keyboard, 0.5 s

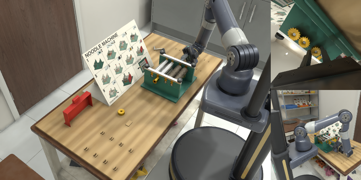R 275 943 1208, -57 0 -82, 41 87 -29, 33. Base. Camera 1791, 1 69 73, 100 -1 0

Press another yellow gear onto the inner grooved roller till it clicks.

> a1 r1 s1 x33
